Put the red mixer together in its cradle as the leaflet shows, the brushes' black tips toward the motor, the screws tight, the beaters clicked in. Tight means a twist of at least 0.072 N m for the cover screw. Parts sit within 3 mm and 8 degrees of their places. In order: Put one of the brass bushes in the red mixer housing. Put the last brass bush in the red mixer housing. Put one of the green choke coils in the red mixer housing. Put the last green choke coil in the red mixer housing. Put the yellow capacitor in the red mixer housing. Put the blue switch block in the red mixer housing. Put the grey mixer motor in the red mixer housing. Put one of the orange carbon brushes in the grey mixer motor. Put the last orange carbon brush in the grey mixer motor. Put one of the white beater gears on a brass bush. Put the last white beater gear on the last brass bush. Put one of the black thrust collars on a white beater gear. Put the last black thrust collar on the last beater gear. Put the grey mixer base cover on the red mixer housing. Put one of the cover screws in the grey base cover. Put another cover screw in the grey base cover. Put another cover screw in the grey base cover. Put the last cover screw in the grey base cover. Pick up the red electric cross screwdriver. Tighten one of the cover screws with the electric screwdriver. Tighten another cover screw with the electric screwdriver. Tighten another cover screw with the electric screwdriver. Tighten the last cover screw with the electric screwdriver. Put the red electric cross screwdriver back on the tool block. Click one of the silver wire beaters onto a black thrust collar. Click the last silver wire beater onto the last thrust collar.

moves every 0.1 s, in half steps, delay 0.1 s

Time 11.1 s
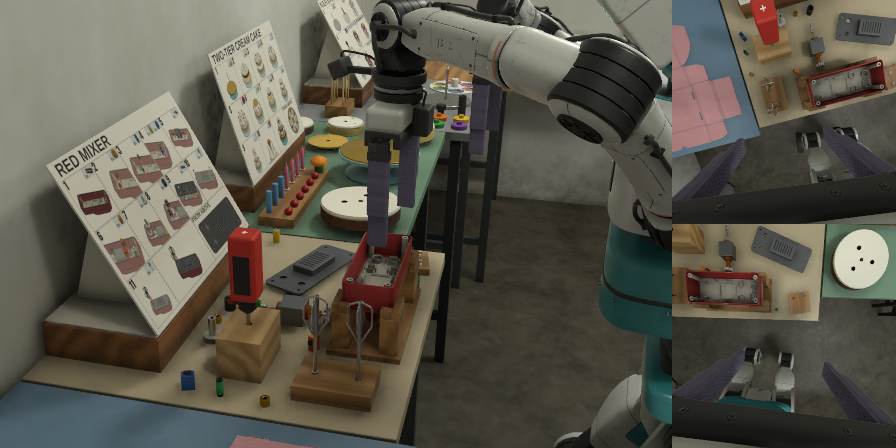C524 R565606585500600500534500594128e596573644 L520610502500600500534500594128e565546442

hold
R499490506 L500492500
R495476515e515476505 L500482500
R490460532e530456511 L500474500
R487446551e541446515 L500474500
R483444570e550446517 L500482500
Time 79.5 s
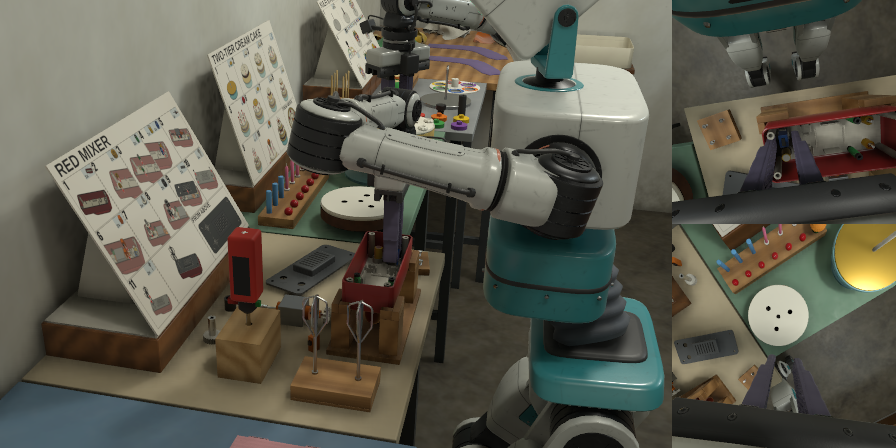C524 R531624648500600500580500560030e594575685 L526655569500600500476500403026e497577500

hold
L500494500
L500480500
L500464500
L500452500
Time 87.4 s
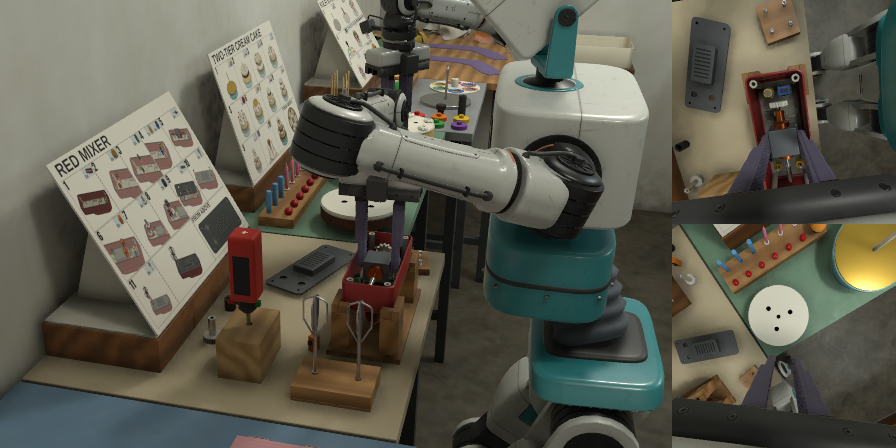C524 R531624648500600500580500560030e594575684 L519651551500600500597500476044e500571479

L500506500
L502506500
L502508500
L500508500
hold
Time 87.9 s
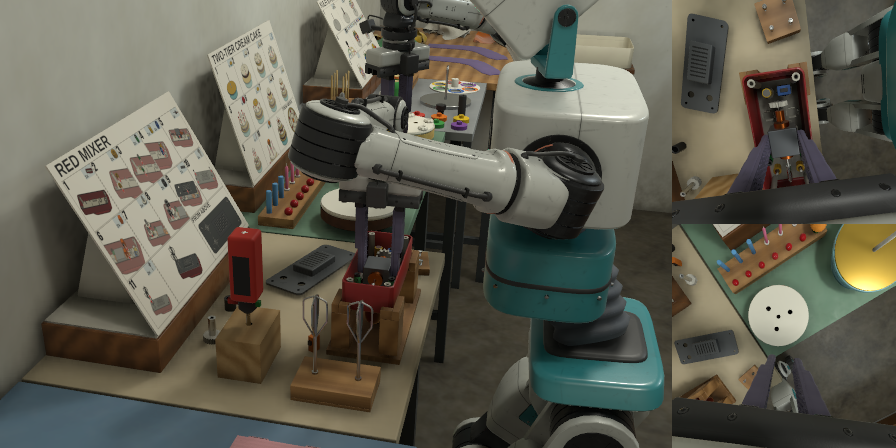C524 R531624648500600500580500560030e594575685 L519654551500600500597500476044e499572480

hold
L500498500
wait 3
L500500500500500500514
L500500500500500500505
hold
hold
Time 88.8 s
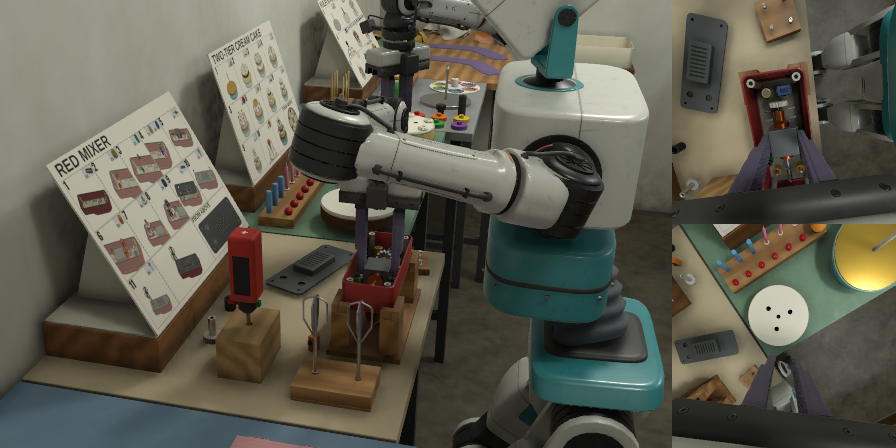C524 R531624648500600500580500560030e594575684 L519654551500600500597500476054e499572480

hold
hold
L500494500
L500478500
L498460500500498500500
L494452503500492500500
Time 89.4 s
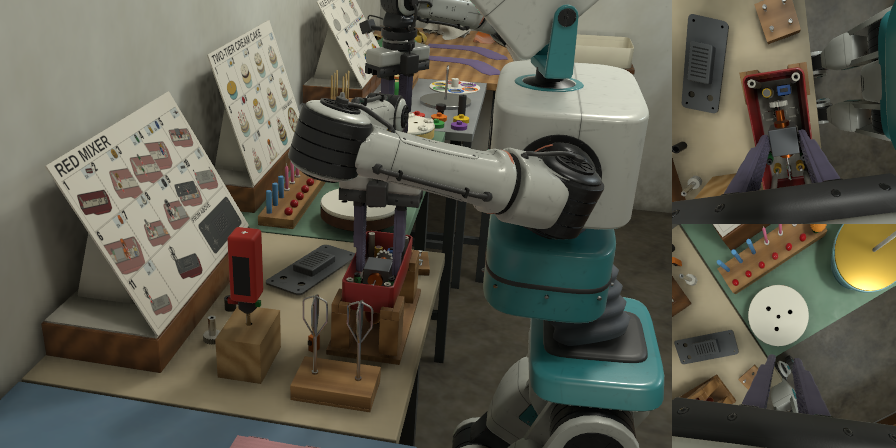C524 R531624648500600500580500560030e594575684 L519652551500600500597500476049e499572479

L484452503500480500500
L464460505500464500500
L448470506500448500497
L442480503500434500507e507484497
L439488499500428500490e509482494
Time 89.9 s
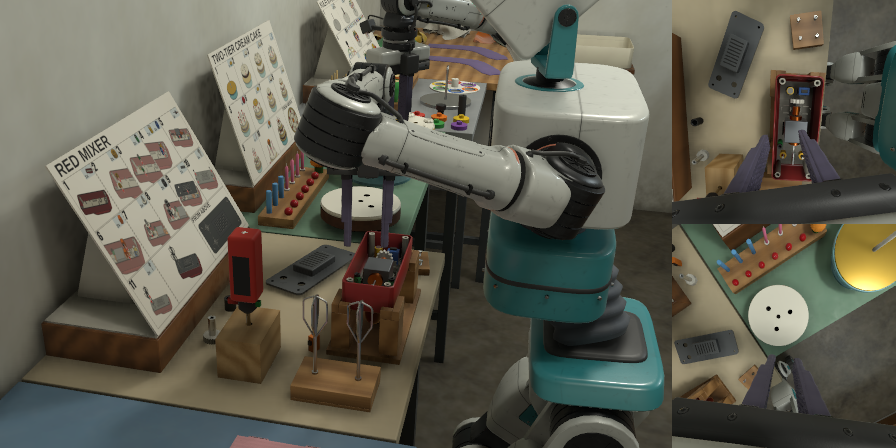C524 R531624648500600500580500560030e594575684 L512640552500600500600500502049e501567477

L441492491500426500500
L447498479500424500492
L455506468500424502500
L464516458498426502488
L474526450500426500500e513502459
